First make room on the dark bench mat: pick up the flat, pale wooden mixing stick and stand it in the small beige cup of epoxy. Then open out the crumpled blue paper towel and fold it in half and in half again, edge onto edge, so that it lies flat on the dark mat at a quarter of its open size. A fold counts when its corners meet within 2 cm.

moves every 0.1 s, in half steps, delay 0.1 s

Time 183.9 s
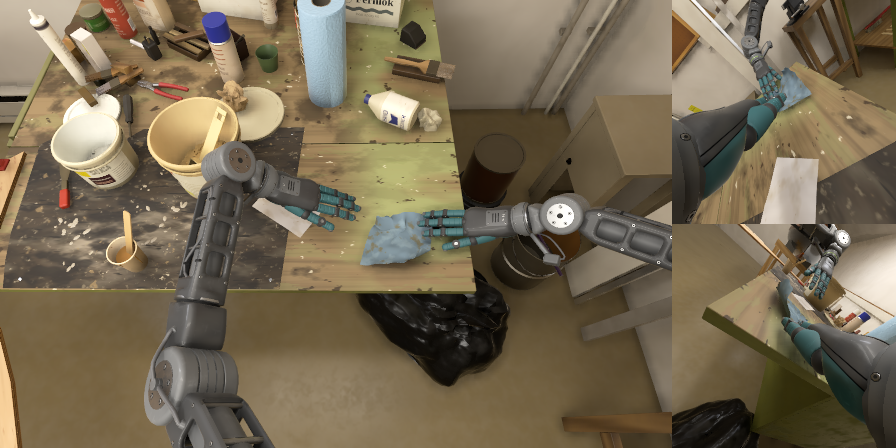C562 R565705345481597514403479516030t555604575i527643597m504654601r482645598e658631278 L480686352509599509401508507029t556396574i526357597m504347602r483358602e444647266

L517504469499478498500e469508461
L520502467499476498500
L522502463499474498500
L523502464500474500500
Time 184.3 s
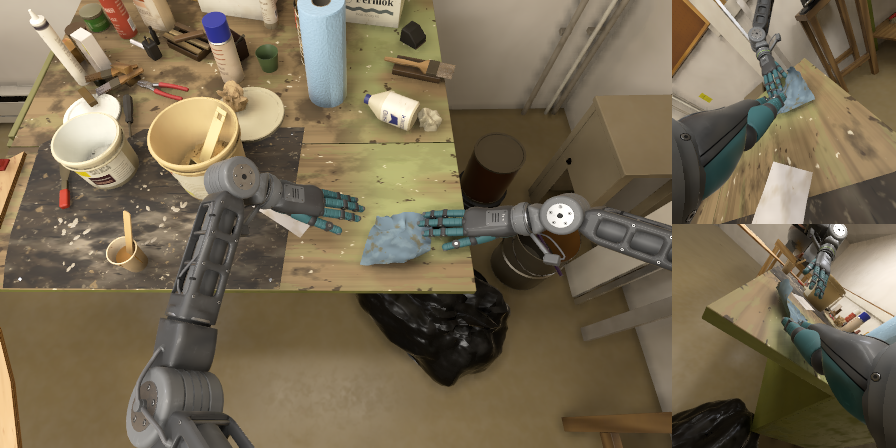C562 R565705345481597514403479516030t555604575i527643597m505654601r482645598e658631278 L482686348508599510401508493029t556396574i526357597m504347602r483358602e439649259

L523504464500474500500
L523502464500474500500
L523502464500474497500
L522502463499474498500
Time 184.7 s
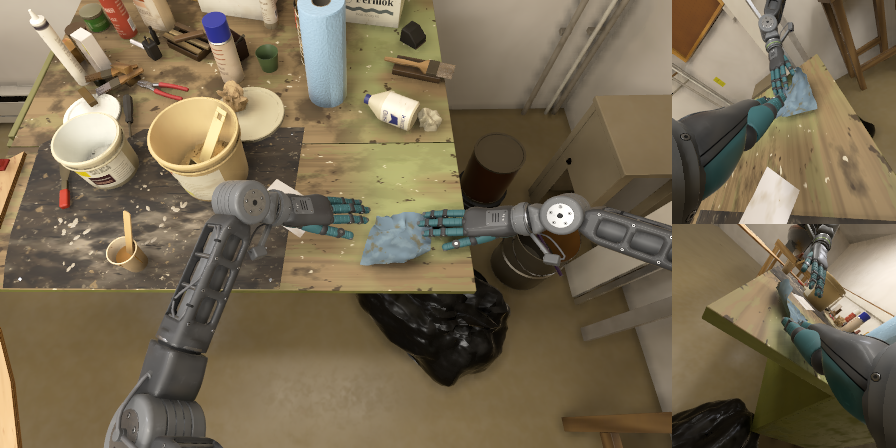C562 R565705345481597514403479516030t555604575i527643597m505654601r482645598e658631278 L486685342505599511404508475029t556396574i526357597m504347602r483358602e433650250

Rm504470523 L523502464499474498500
L523502464500474500500
Ri500475519 L523502464500474500500
L523502464499474498500
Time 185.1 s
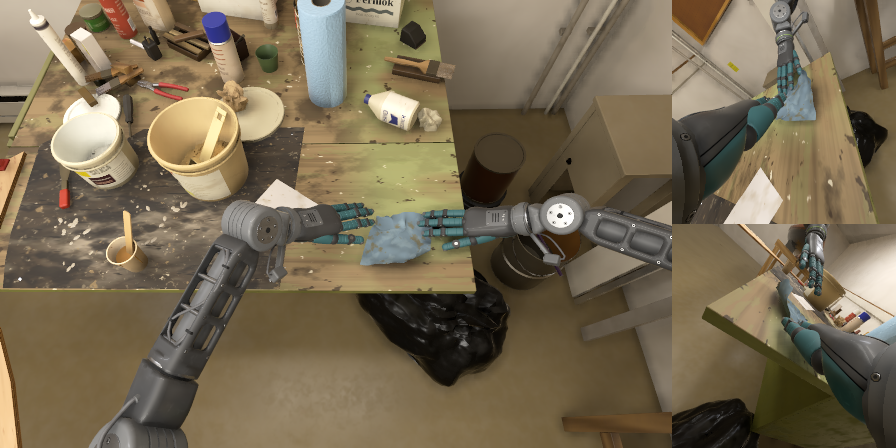C562 R565705345481597514403479516030t555604575i527643597m505654601r482645598e658631278 L490685336503599512410508457029t556396574i526357597m504347602r483358602e429648243

L523500464500474497500
L523502464502474499500
Rm503471522 L523502464500474500500
Ri500476519 L525502463499474498500
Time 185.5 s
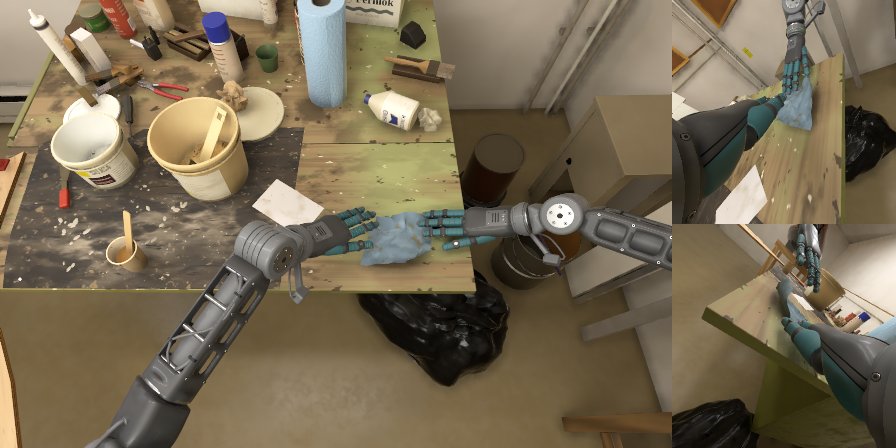C562 R565705345481597514404479516030t555604575i527643597m505654602r482645598e658631278 L494685330502599513419509442029t556396574i526357597m504347602r483358602e425646237

L523500464499474498500
L523502464500474500500
R518554481 L523502464500474500500
R517550479 L525502463500474500500
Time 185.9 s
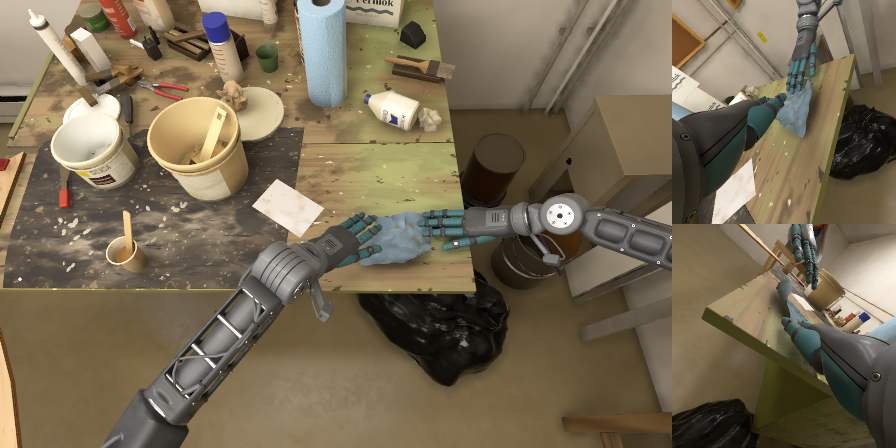C562 R565705345481597514403479516029t555604575i527643597m504653602r482645598e658631278 L497684325499599513431509428029t556396574i526357597m504347602r483358602e423645233

R511538481 L523502464500474500500
R504526482 L524502466499474498500
R498512484i500478518 L526502465499474498500
R493504485m504474519e468454530 L525502468500474500500
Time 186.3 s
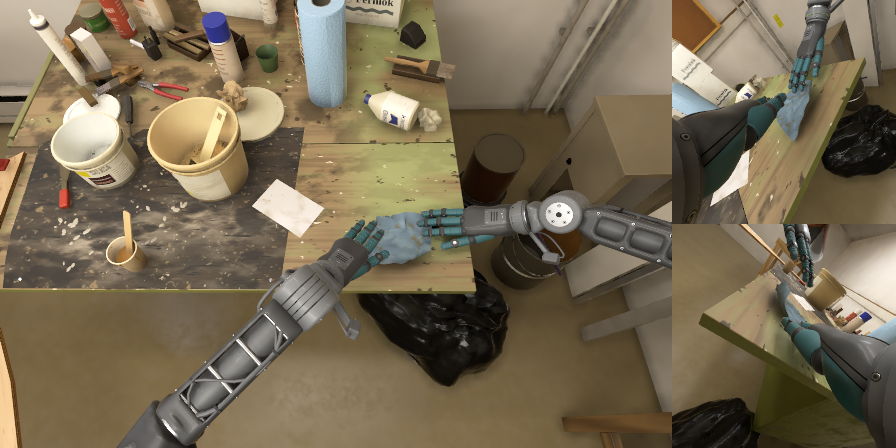C562 R564703345483598513403481516025t555604575i526638602m504649606r482645598e657630279 L501684318498599512446509417029t556396574i526357597m504347602r483358602e424647230

R491496489i501484512m504475517 L532510470498474501500e522536503
R491490489i502489507m504480513 L539518475498474501500e535548509
R497482490i501494504m504488508 L545522480500474500500e544556511
R501474492i501501499m504494504 L546524482500474500500
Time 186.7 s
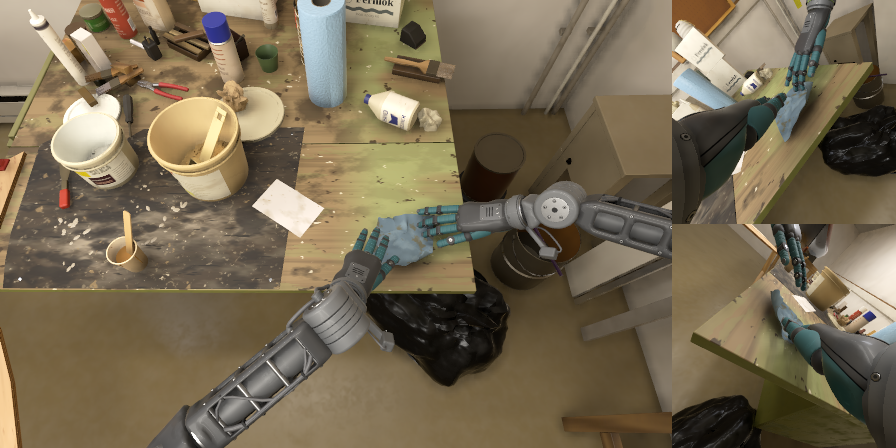C562 R562699344488599511402486516011t555604575i527625613m505635618r482645598e655623282 L507686313495599511462509408029t556396574i526357597m504347602r483358602e428654230

R505466496i500512491m503499501 L543524484500476500500
R510456500i500516487m500507496 L539524488500478500500
R527454499i499514488m497516488 L525528493500486500500
R548454493499504498500i500508492m496517485 L512532496
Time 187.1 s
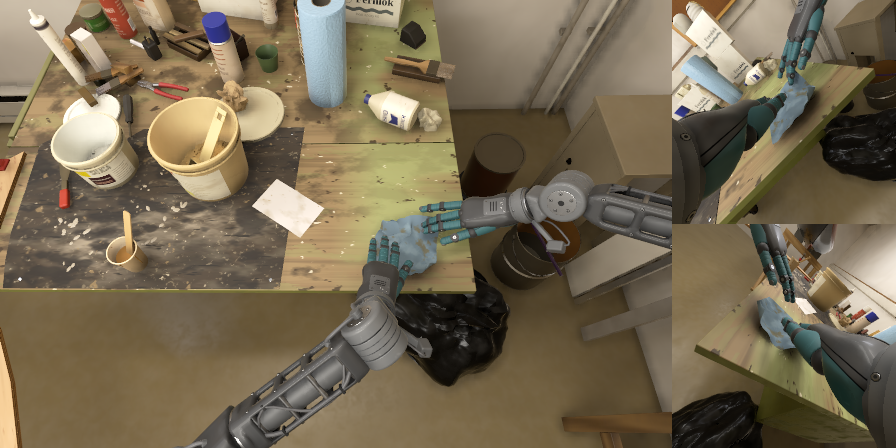C562 R564691343492599510402491516018t556604575i527637603m508636618r482645598e655618283 L516690310494599511477509403029t556396574i526357597m504347602r483358602e438666232

R573456489499506498500i500504495m497513487 L502536499
R587454485500508500500m499508492e571472455 L499536498
R597454485500508500500i500501499e572470449 L502534499
R599454487500508500500 L500534497
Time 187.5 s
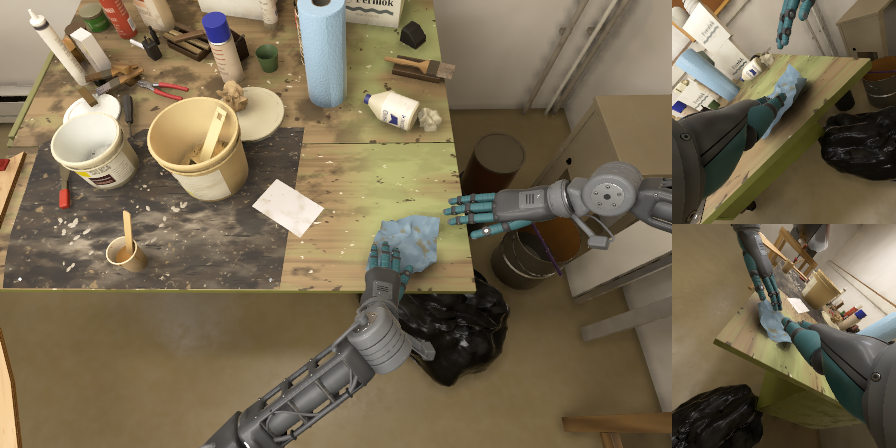C562 R581681340493599511403491520030t555604575i527643597m504654602r482645598e670611273 L516698310493599510478509403029t556396574i526357597m504347602r483358602e440668230

R599460487499512498500 L499532493
R597466485497514500500 L497528490
R587474485497514500500e552484439 L499526488
R570480489500512500500 L497522490r499497496
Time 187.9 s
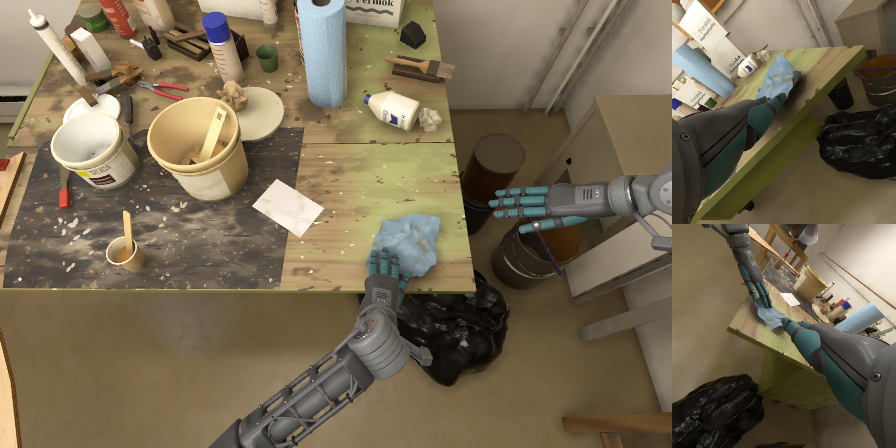C562 R598674338494599511404491528030t555604575i527644597m505654602r482645598e680609264 L516702309494599511478510403030t556396574i526356596m504345600r483357601e440669228

R539488492500508500500 L498520491m501501502r500500499
Li501502502r500500499
L498512494494498502500i501503504m501503504r500500498
Lm501504505r500500498
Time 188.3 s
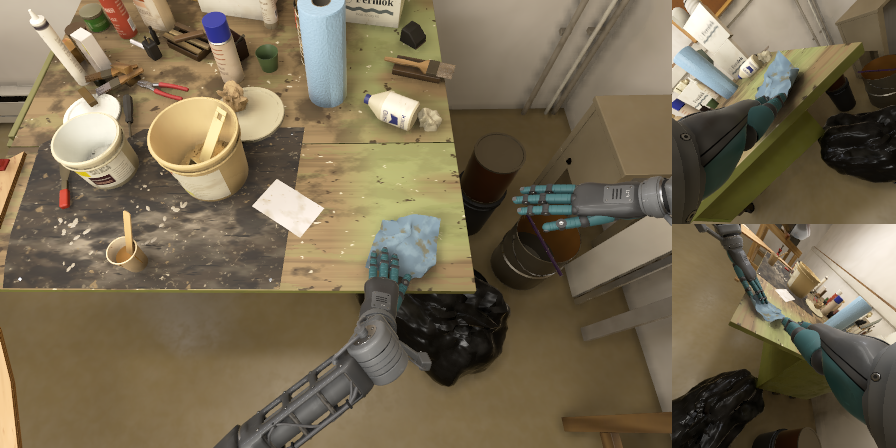C562 R605672336494599511406491532030t555604575i527644597m505654602r482645598e685607257 L516704309494599514478512403032t556396574i526354594m504343598r483355598e439669225

R502502499 Li501504505r499500498
Lm501505506r499500497
Li501505506m501506507r499499496
L499510498493504501500r499498495
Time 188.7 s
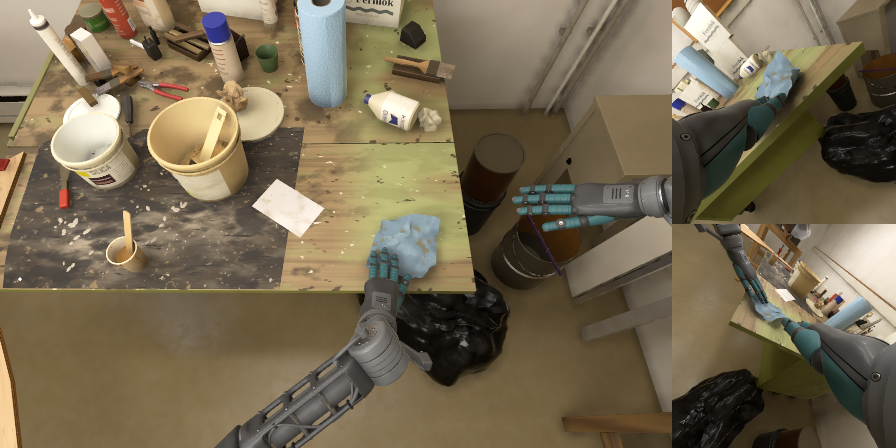C562 R605672336494599511406491532030t555604575i527644597m505654602r482645598e685607257 L516704308494599514479512403032t556396574i527354594m505343598r482355598e440669225

L495510504493510501500i501506507m500507508r500499500
L492510509492520503500i501506507m501508509r500500501
L489510516492530503500r500502503
L489510521491536502500m502508508
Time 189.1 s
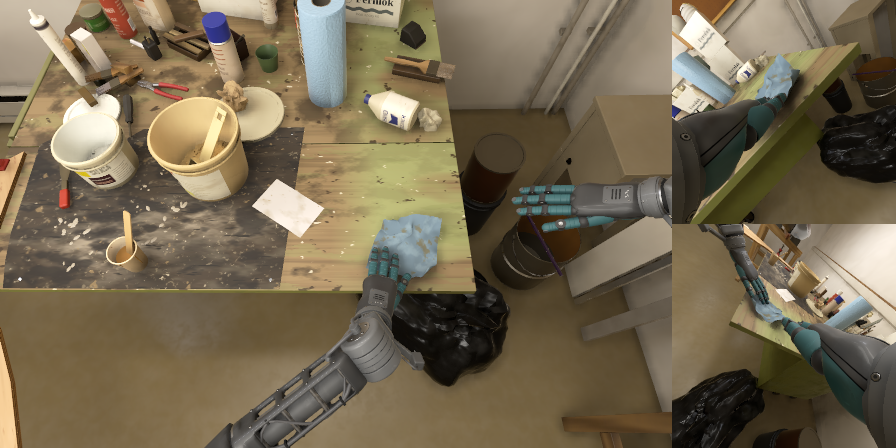C562 R605672336494599511406491532030t555604575i527644597m505654602r482645598e685607257 L515703310495599515470513405030t556396574i526356596m503345600r482354596e437667226

L488512524491540502500i502506506m502507508
L491512525491540505500
L492514526491540505500m503507508
L497514528491538505500
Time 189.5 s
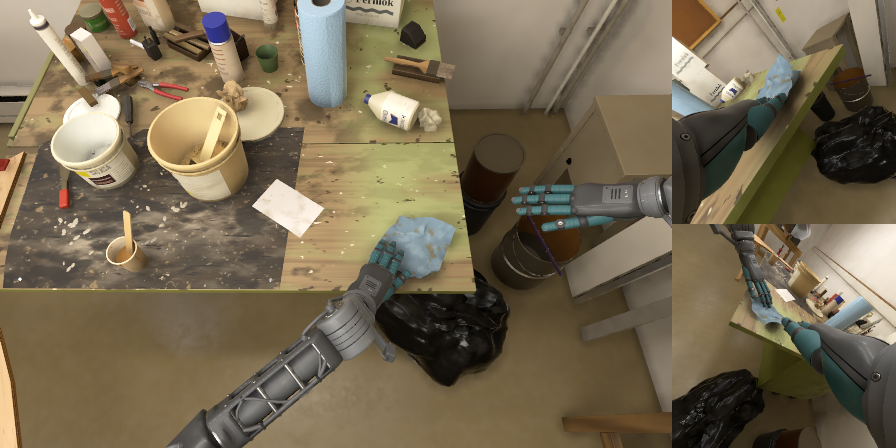C562 R605672336494599511406491532030t555604575i527644597m505654602r482645598e685607257 L513703316498599516447513416029t556396574i526357597m503346602r482355597e431659230

L495514529491538505500i503504505
L499514531491540505500
L501514534491540505500
L506514533492540506500i502504504
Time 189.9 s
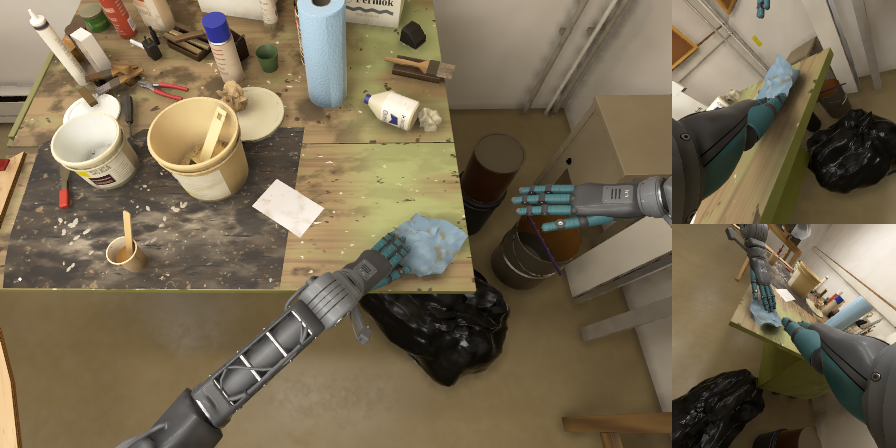C562 R605672336494599511406491532030t555604575i527644597m505654602r482645598e685607257 L513703322503599516427513433029t556396574i527357598m504347602r482355597e429653236

L509514534491538507500m502507507
L510514535492538509500
L513514536493540508500
L517516538493540508500
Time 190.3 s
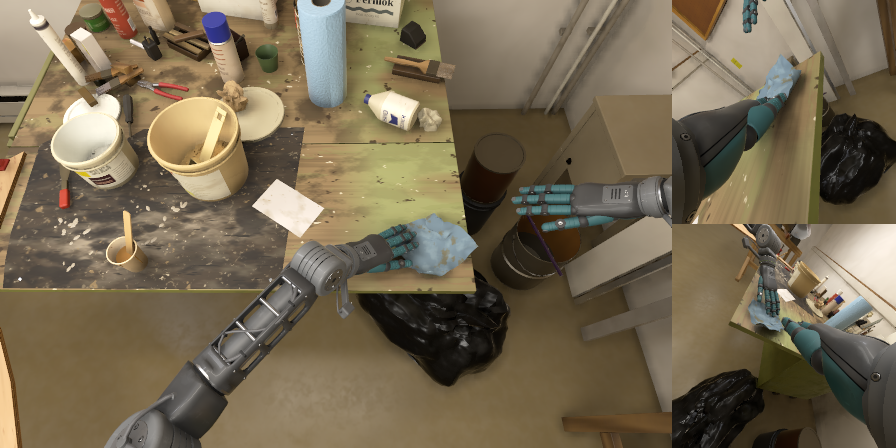C562 R605672336494599511406491532030t555604575i527644597m505654602r482645598e685607257 L515703330506599515412513454029t556396574i528357598m505347602r482355597e432653244

L521516537493540508500i501503503
R502500499 L524514537495540509500i500503503
L525514536495540509500m500507507
L527514535495538509500
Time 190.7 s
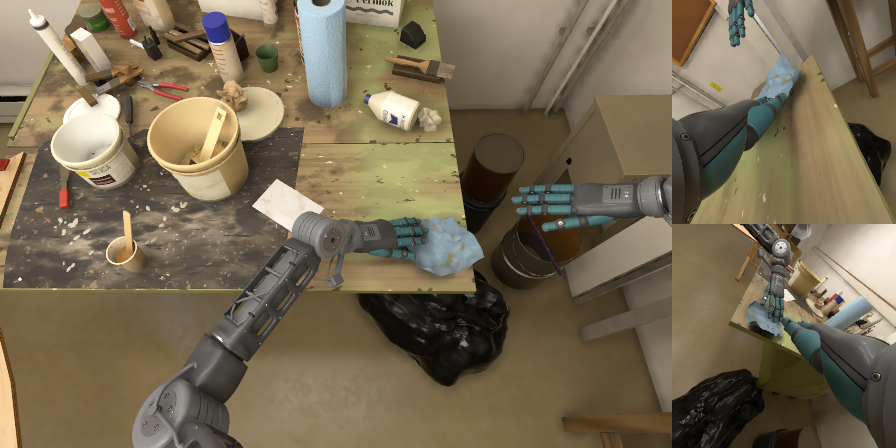C562 R605672336494599511406491532030t555604575i527644597m505654602r482645598e685607257 L519703339510599513403513478029t556396574i528357597m505347602r482355597e439655254

L530514535495538509500
L531514534497536510500m500507508
L533514533499536511500i500502503
L529518528499532511500
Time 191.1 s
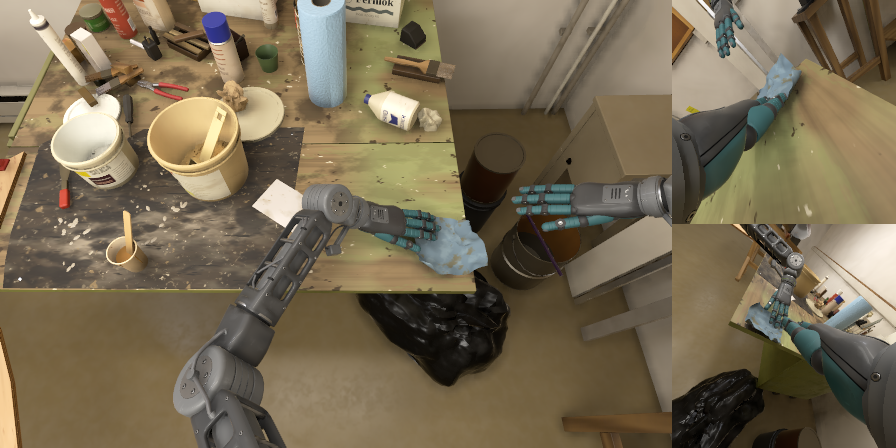C562 R605672337494599511406491532030t555604575i527644597m505654602r482645598e685607257 L524703346514599510401513503029t556396574i527357597m505346601r482355597e451656266

L519526521497524510500i500503503
L504536512497514510500
L492546503499506511500
L486550498m499510511
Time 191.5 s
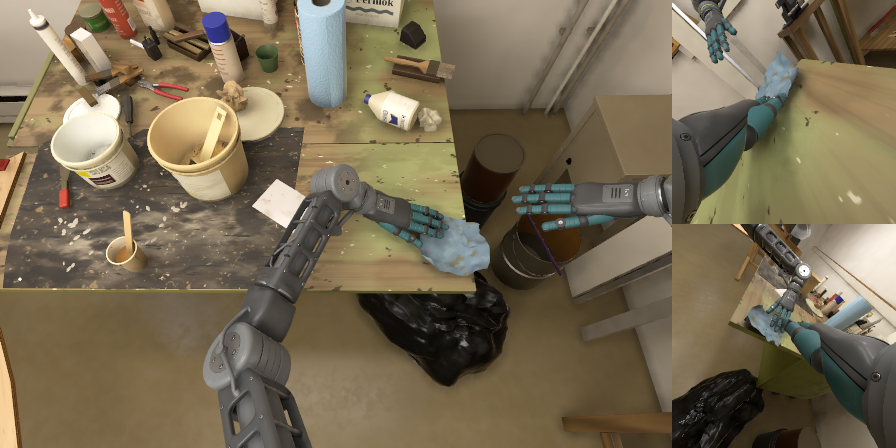C562 R605672337494599511406491532030t555604575i527644597m505654602r482645598e685607257 L527705351516598507403515517033t556396574i527353593m505343597r482355597e461654274

L486550495i499506507r500501502
L485548494m499512514
Li501510512m498513516r500505507
Li501512515m498516519r500505507
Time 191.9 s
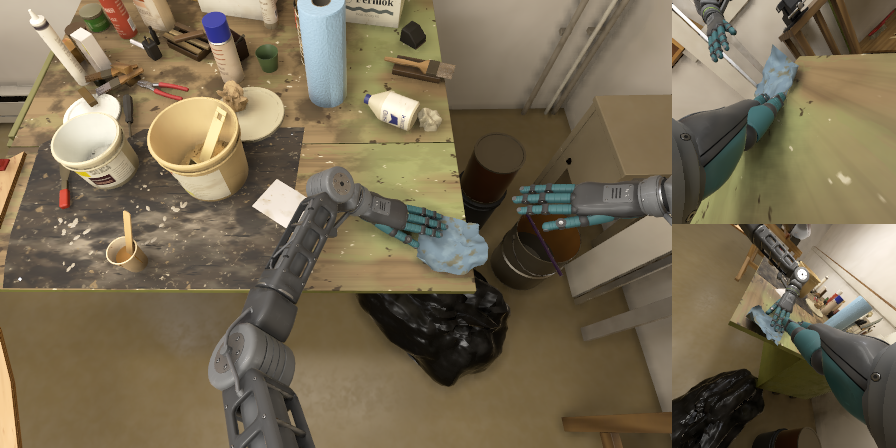C562 R605672337494599511406491532030t555604575i527644597m505654602r482645598e685607257 L526707351520598507403519518036t556395573i526349586m505338591r482350591e462655274

Lt500501502i501513516m498518521
Li502514517m498519522r501506509
Lt500501502i502515518m498520523r501508510
Lt501502502i502516518m498522524r501508510
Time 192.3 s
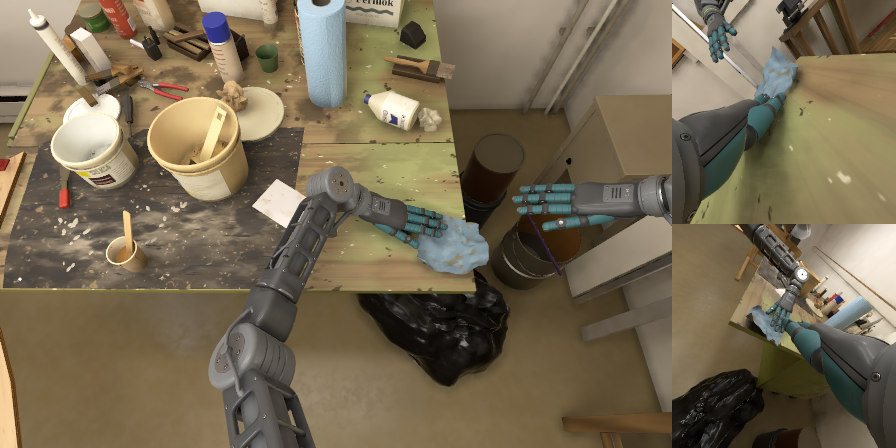C562 R605672337494599511406491532030t555604575i527644597m505654602r482645598e685607257 L526707351520598507403519518036t556396574i526350588m505339592r482351592e462655274

Rt511492504i499495505m500497502r500499501 Lt502502501i502516518m497523524r501508510
Rt523467520i499488512m501487511r501475518 Lt501500500i502516518m497525524r501508509
Rt514438538i498473522m501470519r504429519 Lt499499499i502517518m497526524r501508509
Rt480415545i498473520m502465519r507403485 Li502520521m497525524r501508509
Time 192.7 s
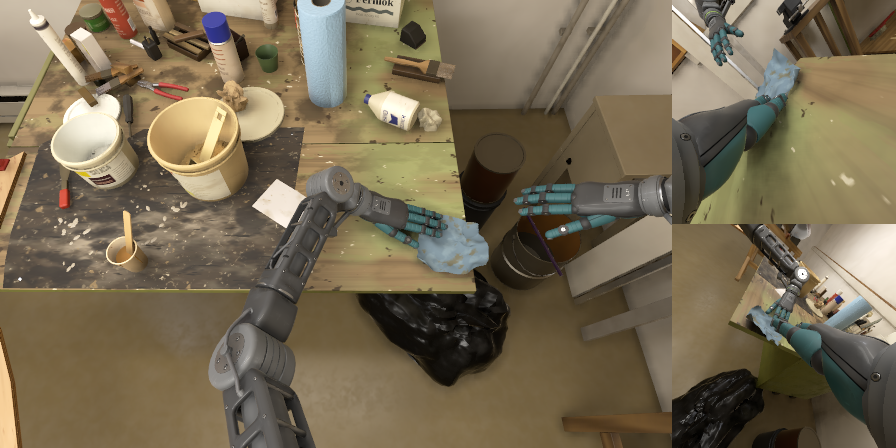C562 R605672337494599511406491532039t573586586i526635606m505645609r483630611e685607257 L527706352522597508404520519035t557397575i526352591m505342595r482353596e462655273

Rt441414530m501468512r506426449 Li502519519m497529525r501507507
Rt449444512i499486506m501481504 Li503521521m497527524
Rt467471498m500491501 Li504520520m497528524r501508507
Rt487490497 Li503520519
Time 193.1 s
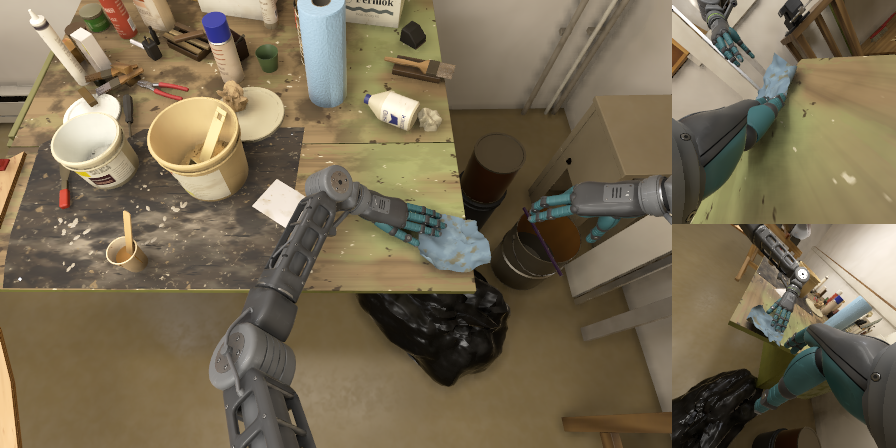C562 R605672337494599511406491532096t524494625i524608623m506607625r490540569e685607257 L527706352522597507404521518032t555396574i526353593m504344598r482355598e462655274

Ri500499501 Li503520519m497528524
Lm498528524
L489548489i504520518m498529524
Li504521518
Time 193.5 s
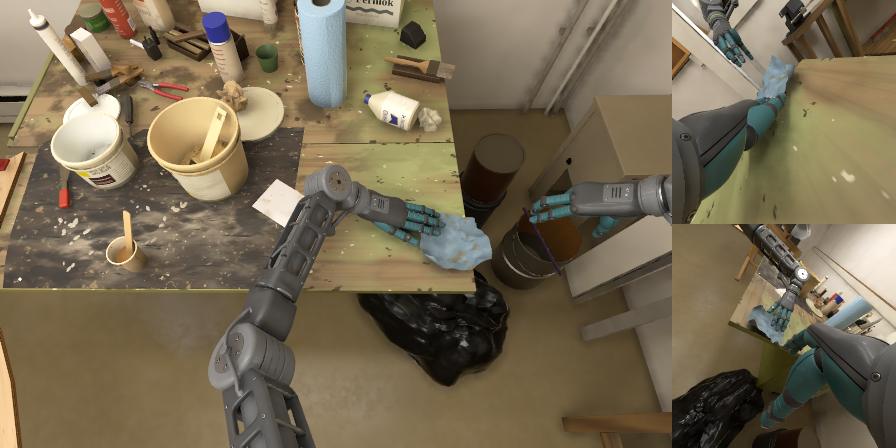C562 R605672337494599511406491532096t515488623i524606624m506606625r490540567e685607257 L527705352523597507404521518031t555396574i526354595m504345600r482357599e462655273

Li504521518
Li504522519r501504505
Li503523519m498529523
Lr501503503
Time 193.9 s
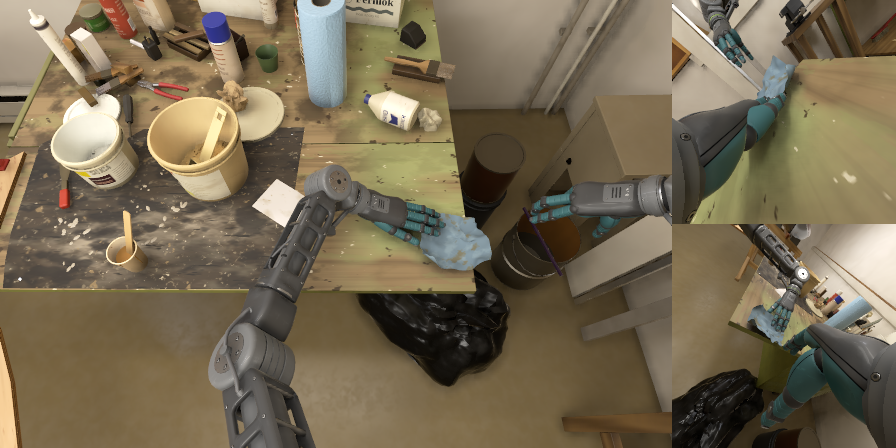C562 R605672337494599511406491532096t515488623i524606624m506606625r490540567e685607257 L527705352523597507404522518030t555396574i527355595m504346601r483358600e462655273

Li503523519r500502502
Li503524519
Lr500501501
Lr500500501
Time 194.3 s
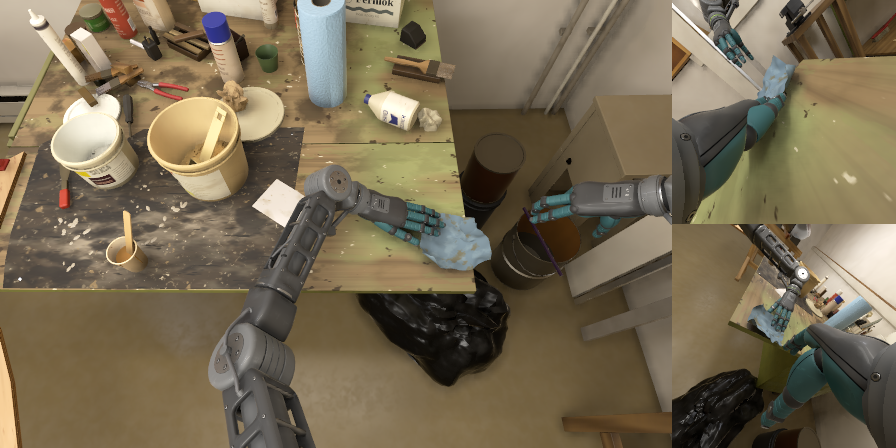C562 R605672337494599511406491532096t515488623i524606624m506606625r490540567e685607257 L527705352523597507404522518030t555396574i527356596m504346601r483358600e462655273

Li503524520
Lr500499500
hold
Li503525520r500499498
